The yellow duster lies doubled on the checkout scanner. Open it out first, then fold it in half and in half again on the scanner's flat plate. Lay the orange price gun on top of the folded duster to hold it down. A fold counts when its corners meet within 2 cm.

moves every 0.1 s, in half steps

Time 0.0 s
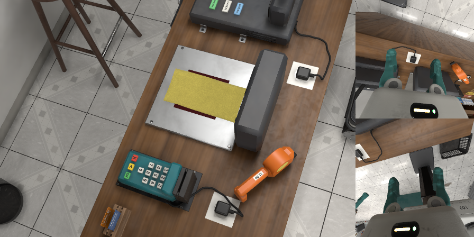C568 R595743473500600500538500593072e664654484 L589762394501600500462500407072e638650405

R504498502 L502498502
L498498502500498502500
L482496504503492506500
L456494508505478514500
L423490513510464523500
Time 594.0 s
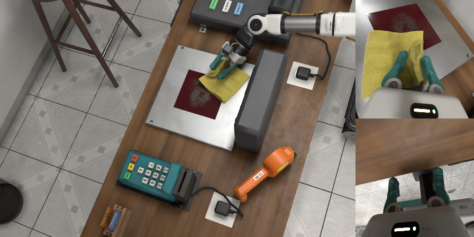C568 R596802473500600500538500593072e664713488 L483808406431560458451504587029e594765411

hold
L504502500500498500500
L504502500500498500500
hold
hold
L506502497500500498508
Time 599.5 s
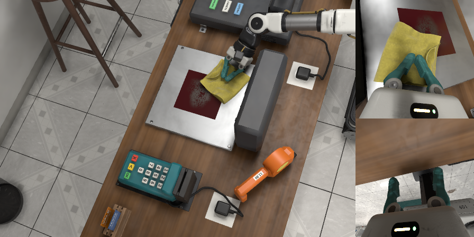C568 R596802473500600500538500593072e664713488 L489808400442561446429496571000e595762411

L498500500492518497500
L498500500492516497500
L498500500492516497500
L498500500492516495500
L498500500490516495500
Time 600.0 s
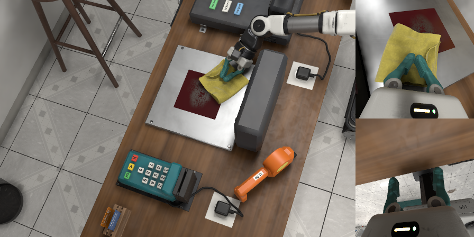C568 R596802473500600500538500593072e664713488 L488808400437560450440504580000e595758409

L498500500490516497500
L498500500492516497500
L500500498492516497500
L500500498494512497500
L500500500496508498500
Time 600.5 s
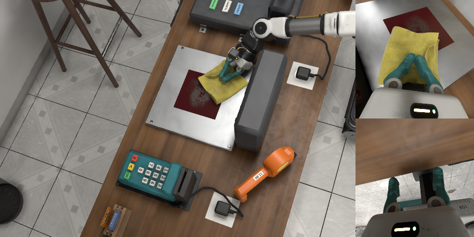C568 R596802473500600500538500593072e664713488 L487808400433558454451511586000e596756407

hold
hold
L502496500
L502492500
L504484502502496502500
L506478501506490503500
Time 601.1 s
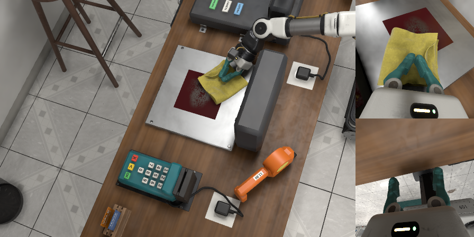C568 R596802473500600500538500593072e664713488 L487807399433558454451511586000e596755406

L508480501510480505500
L508488501515472509500
L508494503515468511500
L506498501515468513500
L506502501513472511500
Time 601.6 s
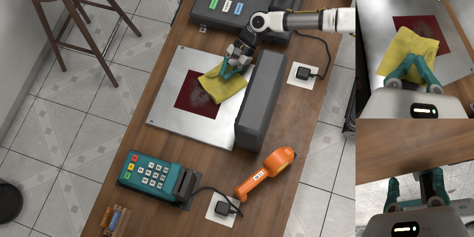C568 R596802473500600500538500593072e664713488 L488804400440559447432497573000e595759410

L508508501511476507500
L506510501506486505500
L504512502
L504510500
L504506500498502498500
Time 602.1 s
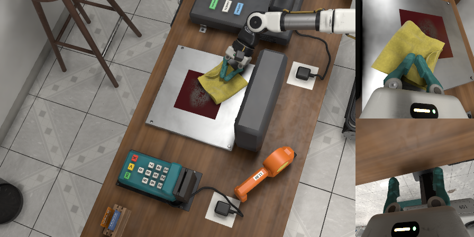C568 R596802473500600500538500593072e664713488 L489808400443560443425490565000e595764413

L504502500496506496500
L504502502496510496500
L502500500496512496500
L502500500496512494500
L502500500496512494500
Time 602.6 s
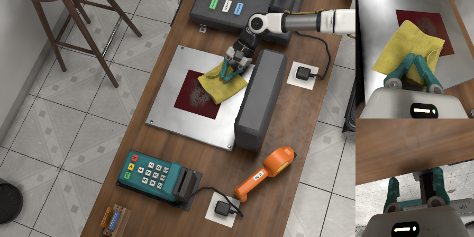C568 R596802473500600500538500593072e664713488 L488808400441560446430495571000e595762411

L502500500496512494500
L502500498494512495500
L502500500494512495500
L502500500496512494500
L502500500496512496500
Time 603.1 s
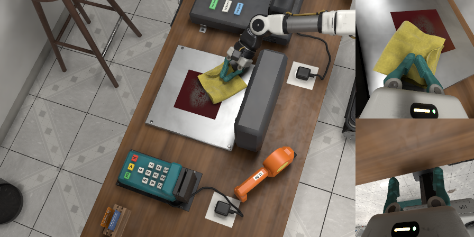C568 R596802473500600500538500593072e664713488 L488808400438560449437502578000e595759409

L502500500496512496500
L502500500494512495500
L500500500494512495500
L500500500494512497500
L502500498496510496500
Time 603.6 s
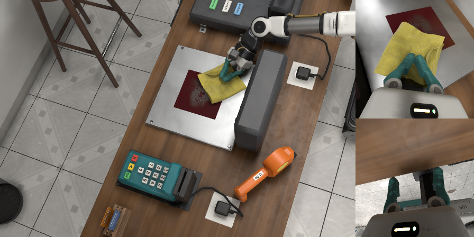C568 R596802473500600500538500593072e664713488 L488808400435560452446508584000e596757407

L502500498496508496500
hold
hold
L504498500
L504492502
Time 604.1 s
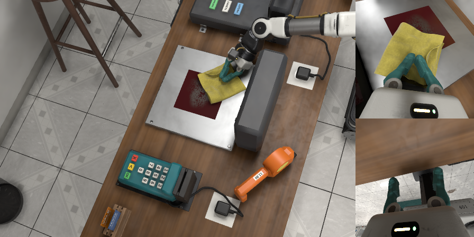C568 R596802473500600500538500593072e664713488 L488808399435560454449510585000e596756406

L504486502502498502500
L504480502504492504500
L504482502509482507500
L504486504511474511500
L506492501511468513500
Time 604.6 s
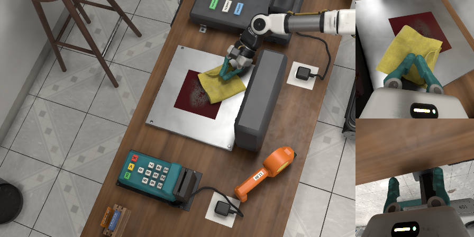C568 R596802473500600500538500593072e664713488 L488805400437560450440503580000e596757408

L506496501511468513500
L504506502507478509500
L504514502504488506500
L504514500
L504510502
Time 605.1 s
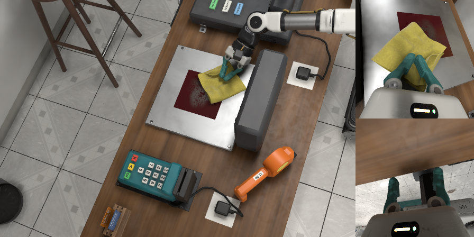C568 R596802473500600500538500593072e664713488 L488807399442559443427494568000e595764413

L504504502498500500500
L504502500496502498500
L504500500496504496500
L504500500496506494500
L504500500498506496500
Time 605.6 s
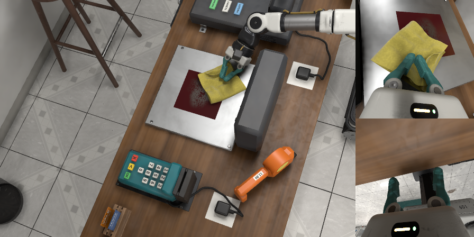C568 R596802473500600500538500593072e664713488 L488808400442558443429497570000e594764413

L504500500498506498500
L506500499500506498500
L504500500500506498500
L504500500500506498500
L504500500500506498500
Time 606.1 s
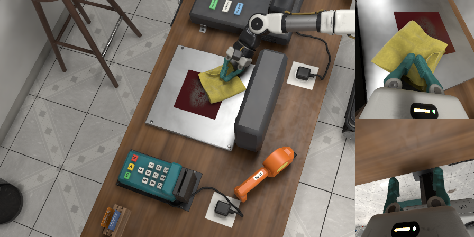C568 R596802473500600500538500593072e664713488 L488808400440559446432499574000e595761411

L504500498500506498500
L504500500500506498500
L504500500500506498500
L504500500500506498500
L504500500502506498500
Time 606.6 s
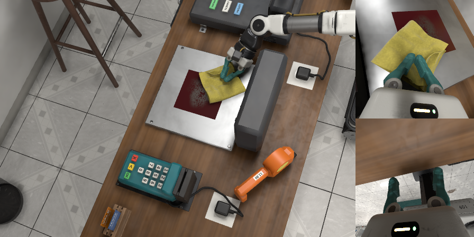C568 R596802473500600500538500593072e664713488 L489808399438560449436501577000e595759409

L502500500502506498500
L502500500500508496500
L504500500
L504500498498506498500
L504500498498506498500
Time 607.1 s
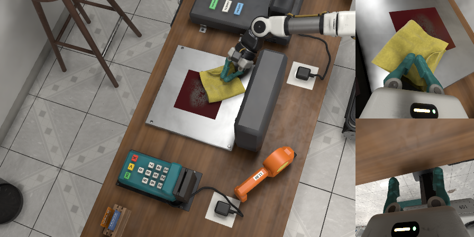C568 R596802473500600500538500593072e664713488 L489808399437561452440502580000e596757407

L504500500496508496500
L504500500496508494500
L502500500496506494500
L502500500496504496500
L504500500496502498500
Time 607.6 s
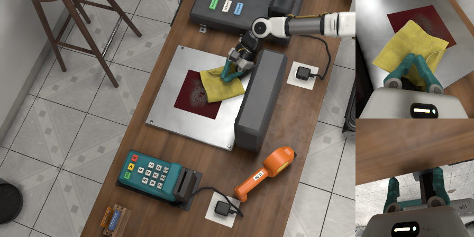C568 R596802473500600500538500593072e664713488 L489808399437561453445507583000e596756406

L504500500498502498500
hold
hold
L502496500
L502492500
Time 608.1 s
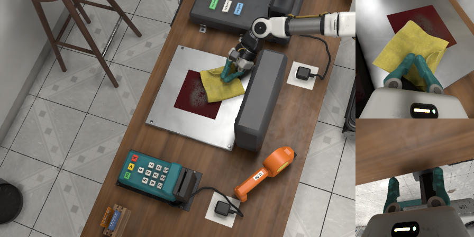C568 R596802473500600500538500593072e664713488 L489808399437562453446508584000e596756406

L504484500502496502500
L504478500502492504500
L504480502507482509500
L504488502509474513500
L504494502509468515500
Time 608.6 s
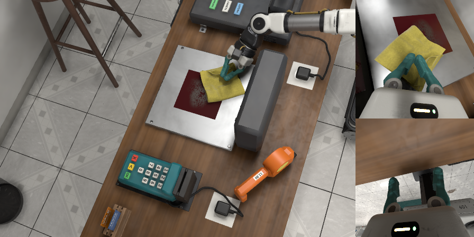C568 R596802473500600500538500593072e664713488 L489805399440560447434500575000e596757408

L504498500507470513500
L504508502505480510500
L504514502502490504500
L504514500
L504510502
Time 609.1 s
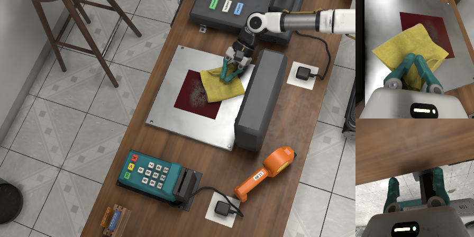C568 R596802473500600500538500593072e664713488 L489808399444559442425494566000e595764413

L504504502498502500500
L504500502496504496500
L504500500494506495500
L504500500496506494500
L504500500498506496500
